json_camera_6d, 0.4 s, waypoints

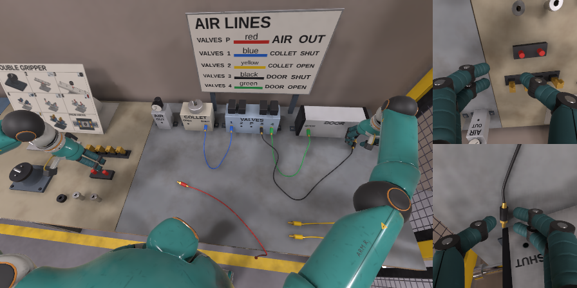R 528 -8 770, 15 37 92, -89 -35 29, 22, tips 0 -20 145, 12 19 146, -12 19 147. L -408 62 673, 11 44 89, -96 -20 22, 40, tips 0 29 145, 12 -28 147, -12 -28 146. Base. Camera 732, -8 -53 -85
{"right": {"position": [0.528, -0.008, 0.770], "rotation": [-0.429, 0.860, -0.275, -0.890, -0.352, 0.289], "gripper": 0.022, "thumb": [0.000, -0.020, 0.145], "index": [0.012, 0.019, 0.146], "middle": [-0.012, 0.019, 0.147]}, "left": {"position": [-0.408, 0.062, 0.673], "rotation": [-0.276, 0.874, -0.399, -0.955, -0.204, 0.215], "gripper": 0.040, "thumb": [0.000, 0.029, 0.145], "index": [0.012, -0.028, 0.147], "middle": [-0.012, -0.028, 0.146]}, "base": [0.000, 0.000, 0.000]}

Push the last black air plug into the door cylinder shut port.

{"right": {"position": [0.530, 0.000, 0.785], "rotation": [-0.437, 0.857, -0.273, -0.886, -0.359, 0.293], "gripper": 0.021, "thumb": [0.000, -0.020, 0.145], "index": [0.012, 0.019, 0.146], "middle": [-0.012, 0.019, 0.147]}, "left": {"position": [-0.408, 0.062, 0.673], "rotation": [-0.276, 0.874, -0.399, -0.955, -0.204, 0.215], "gripper": 0.040, "thumb": [0.000, 0.029, 0.145], "index": [0.012, -0.028, 0.147], "middle": [-0.012, -0.028, 0.146]}, "base": [0.000, 0.000, 0.000]}
